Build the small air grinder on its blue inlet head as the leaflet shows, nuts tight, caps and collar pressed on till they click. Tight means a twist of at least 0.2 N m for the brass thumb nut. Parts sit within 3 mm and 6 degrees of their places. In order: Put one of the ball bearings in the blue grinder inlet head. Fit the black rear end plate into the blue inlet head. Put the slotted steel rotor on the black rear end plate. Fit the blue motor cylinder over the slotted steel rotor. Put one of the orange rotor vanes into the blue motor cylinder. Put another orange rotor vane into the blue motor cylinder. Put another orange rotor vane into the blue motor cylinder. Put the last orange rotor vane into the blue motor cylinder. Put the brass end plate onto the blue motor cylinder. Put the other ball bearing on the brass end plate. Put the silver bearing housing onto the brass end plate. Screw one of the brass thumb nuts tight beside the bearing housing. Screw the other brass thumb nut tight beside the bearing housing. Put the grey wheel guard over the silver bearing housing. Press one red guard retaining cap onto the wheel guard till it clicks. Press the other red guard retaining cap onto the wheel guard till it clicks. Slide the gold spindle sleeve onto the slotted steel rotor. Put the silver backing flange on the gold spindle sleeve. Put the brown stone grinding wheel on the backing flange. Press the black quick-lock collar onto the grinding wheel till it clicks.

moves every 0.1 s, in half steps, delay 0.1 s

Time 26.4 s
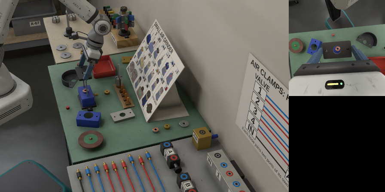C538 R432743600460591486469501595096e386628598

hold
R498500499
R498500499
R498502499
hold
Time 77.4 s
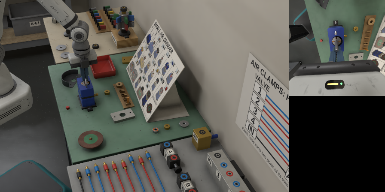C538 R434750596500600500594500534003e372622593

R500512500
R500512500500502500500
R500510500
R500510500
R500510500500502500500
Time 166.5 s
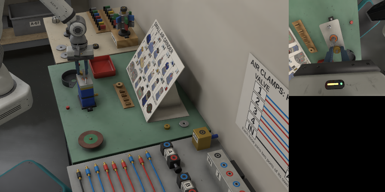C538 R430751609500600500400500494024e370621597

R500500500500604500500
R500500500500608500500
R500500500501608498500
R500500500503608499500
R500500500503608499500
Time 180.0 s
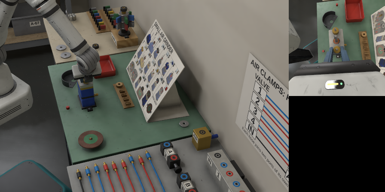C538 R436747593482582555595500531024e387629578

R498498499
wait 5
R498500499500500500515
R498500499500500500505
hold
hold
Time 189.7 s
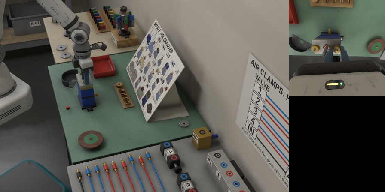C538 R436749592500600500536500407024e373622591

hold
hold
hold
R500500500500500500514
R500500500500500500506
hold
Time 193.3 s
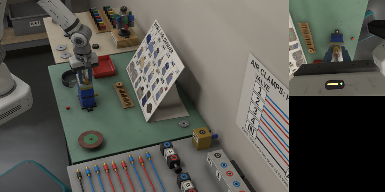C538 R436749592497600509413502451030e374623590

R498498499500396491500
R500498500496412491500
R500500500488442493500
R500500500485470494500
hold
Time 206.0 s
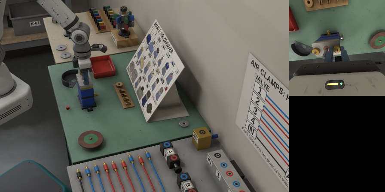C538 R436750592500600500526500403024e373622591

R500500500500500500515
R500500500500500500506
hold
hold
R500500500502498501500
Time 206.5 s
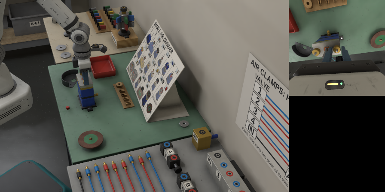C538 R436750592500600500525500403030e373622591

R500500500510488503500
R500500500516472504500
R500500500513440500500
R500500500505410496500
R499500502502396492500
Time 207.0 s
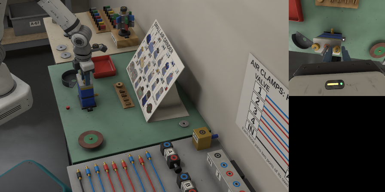C538 R436750592497600509554509417030e374623590

R500500500502394492500
R498500499502396492500
R498500499502394492500
R500498500502394492500
R500498500502394492500
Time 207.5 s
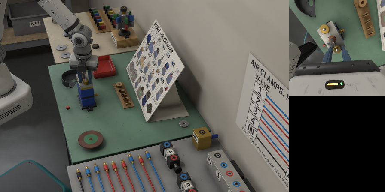C538 R436750592497600508600503500030e374623590

R500500500502394492500
R500500500502394492500
R500500500502396492500
R500500500503396490500
R500500500503394490500
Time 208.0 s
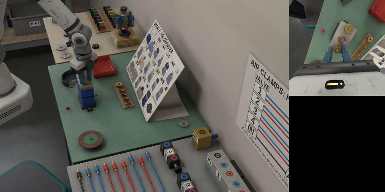C538 R436750592497600508556495583030e374623590

R500500500502394492500
R500500500502394492500
R500500500502394492500
R500498500502396492500
R500500500502396492500
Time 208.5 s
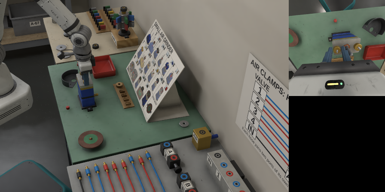C538 R436750592497600508461491592030e374623590

R500500500503394490500
R500500500501394489500
R500498500500394491500
R500500500502394492500
R500500500502396492500
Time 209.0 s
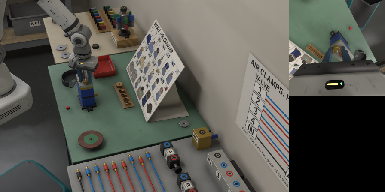C538 R436749592498600508402496517030e374622590

R500500500502396492500
R500500500503394490500
R500500500503394490500
R500500500502394492500
R500500500500400491500
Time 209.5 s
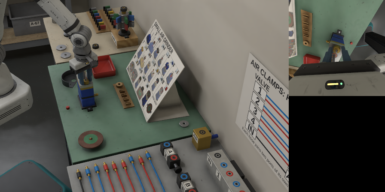C538 R436750592497600509431505428030e374623590

R500500500491426491500
R500498500484456492500
R500498500488480496500
hold
hold
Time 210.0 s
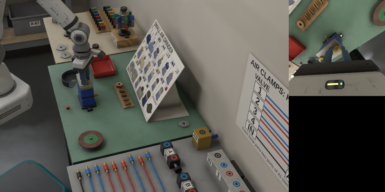C538 R436750592500600501474501404030e373622591

R500500500500502500470
hold
hold
hold
R500500500500504500500
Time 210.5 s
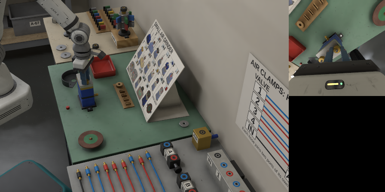C538 R436750592500600501473501404024e373622591

R500500500500528500500
R500500500500556500500
R500500500500582500500
R500500500500598500500
R500500500500606500500
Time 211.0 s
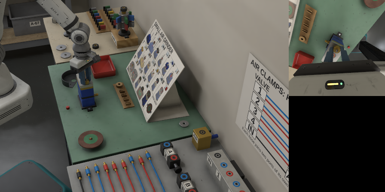C538 R436750592500600500432500427024e373622591

R500500500500608500500
R498500499501608498500
R499500497501608498500
R498500499502608501500
R498500499502608501500
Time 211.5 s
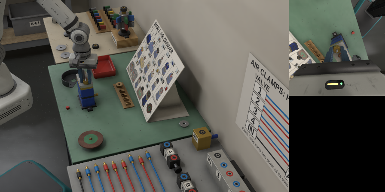C538 R436750592501600500402501518024e373622592

R498500499500610500500
R498500499500610500500
R498500499502608501500
R498500499502608501500
R498500499502608501500
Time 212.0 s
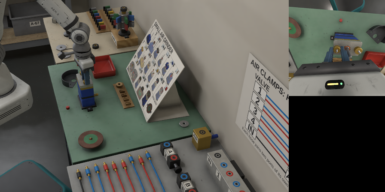C538 R436750592500600500464501593024e373622592

R498500499502608501500
R498500499502608501500
R498500499501608498500
R498500499501608498500
R497500501503608499500
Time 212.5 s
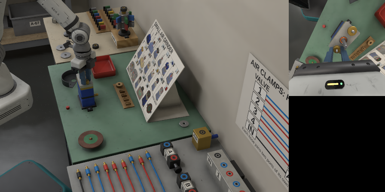C538 R436750592500600499559501580024e373622592

R497500501502608501500
R497500501502608501500
R497500501503608499500
R497500501503610499500
R497500501500610500500
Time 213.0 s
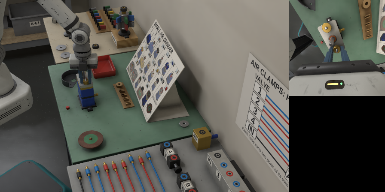C538 R436750592500600500600500492024e373622591

R497500501500608500500
R499500502502608501500
R499500502503606499500
R500500500503592499500
R500500500502572501500
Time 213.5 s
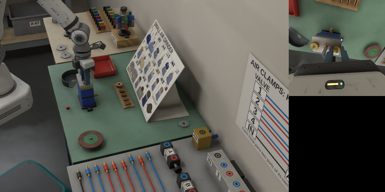C538 R436750592500600500548500412024e373622591

R500500500500540500500
R500500500500514500500
hold
hold
R500500500500500500515
R500500500500500500506
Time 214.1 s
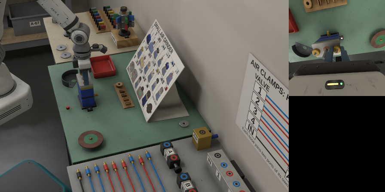C538 R436750592500600500524500403024e373622591

hold
hold
hold
hold
R500498500502496501500
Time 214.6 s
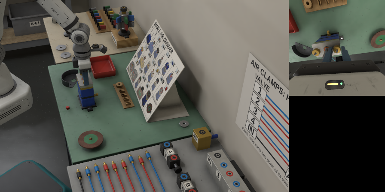C538 R436750592500600500524500403030e373622591

R500498500510486503500
R500500500516472504500
R501500498512444502500
R500500500506416497500
R499500502502402492500
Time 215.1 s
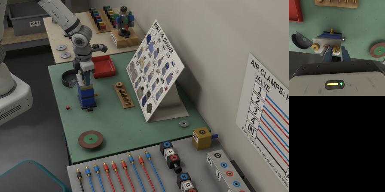C538 R436750592497600508553509416030e375623590

R497500501502400492500
R498500499502400492500
R500500500502400492500
R500500500502400492500
R500500500502400492500
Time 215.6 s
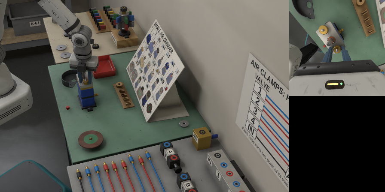C538 R436750592497600508600504493030e375623590

R500500500502400492500
R500500500502398492500
R500500500502398492500
R500500500502400492500
R500498500502400492500
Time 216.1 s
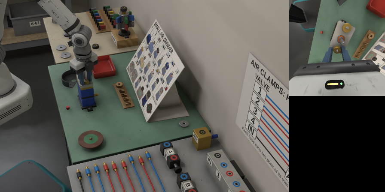C538 R436750592497600508564496577030e375623590

R500498500502400492500
R501500498502400492500
R501500498502400492500
R500500500502400492500
R499500502502400492500
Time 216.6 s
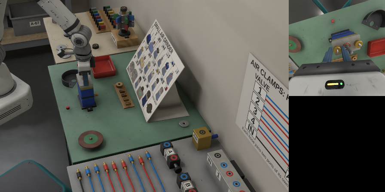C538 R436750592498600508476492597030e374623590

R500500500502400492500
R500500500500406491500
R500500500490430493500
R500498500483458493500
R502498501488480496500
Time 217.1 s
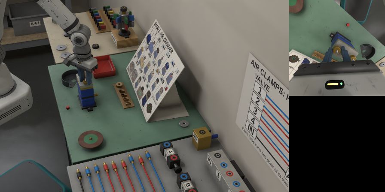C538 R436750592499600503414497551030e374622590

R500500500496494498500
hold
R500500500500500500470
hold
hold
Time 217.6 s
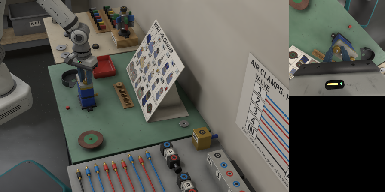C538 R436750592501600500411500546024e373622591

hold
R498500499500506500500
R498500499500528500500
R498500499500556500500
R498500499500580500500
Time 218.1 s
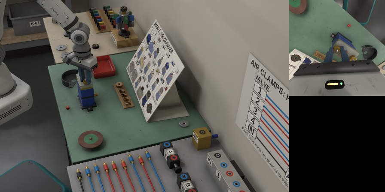C538 R436750592500600500419500558024e373622591

R498500499500596500500
R498500499500604500500
R498500499501604498500
R498500499503604499500
R498500499502604501500
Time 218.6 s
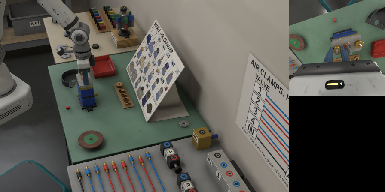C538 R436750592501600499495501600024e373622592

R498500499502604501500
R498500499502604501500
R498500499500604500500
R498500499500604500500
R498500499501604498500
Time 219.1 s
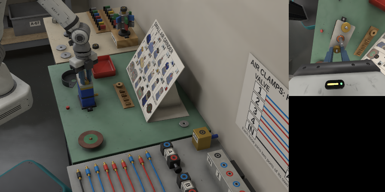C538 R436750592500600499580501560024e373622592

R498500499503604499500
R498500499503604499500
R498500499500602500500
R498500499500590500500
R497500501500572500500
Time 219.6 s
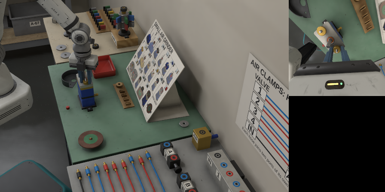C538 R436750592500600500596500471024e373622591

R498500499500542500500
hold
hold
R499500502500524500500
R499500502502546501500
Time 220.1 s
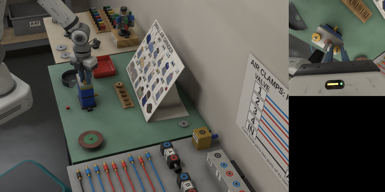C538 R436750592500600500584500446024e373622591

R500498500502550501500
R498498499500548500500
R498500499500544500500
R500500500500536500500
R500500500500520500500
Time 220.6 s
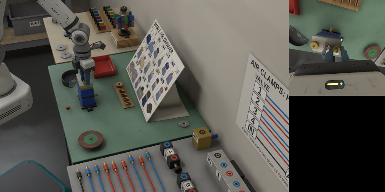C538 R436750592499600500555501416024e373622591

R502500501500508500514
R500500500500502500504
hold
hold
hold
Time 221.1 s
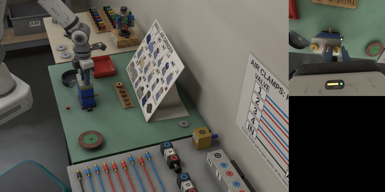C538 R436750592499600500550500413028e374622591

hold
R500486500
R500468500
R500440500
R498420504500494500500
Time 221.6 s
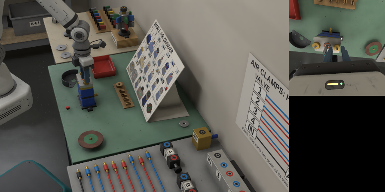C538 R436745592499600500550500413028e371621591

R490422519498472499500
R483440536498448499496
R478470545500434500500
R477496547500428500500
R476514549499426502500
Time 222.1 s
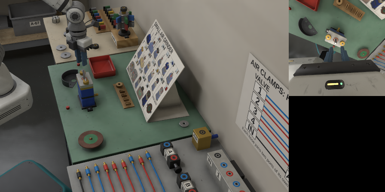C538 R432730599501600500580499439024e357618593

R476520550499426502500
R476524550502426501500
R476524549502426501500
R476526549500426500500
R477526551500426500500
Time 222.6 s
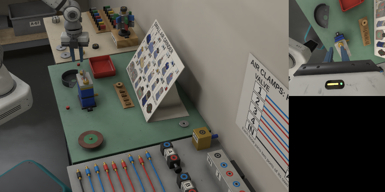C538 R425736613500600500600500505024e356618595

R476524550502426501500
R476524549502426501500
R476524549500426500500
R476524550500426500500
R476524550500426500500
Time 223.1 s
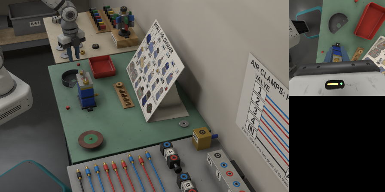C538 R419743626500600500573500568024e358618599

R476524549502426501500
R476524549502426501500
R476524550500426500500
R476526550500426500500
R476528550500426500500
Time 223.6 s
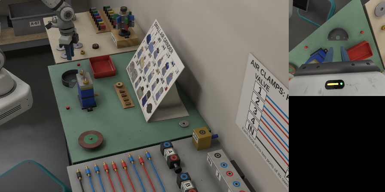C538 R412750640500600500512500599024e362620605

R476532549500426500500
R477538547500430500500
R481556535502446501500
R488570523502466501500
R494560511500484500500
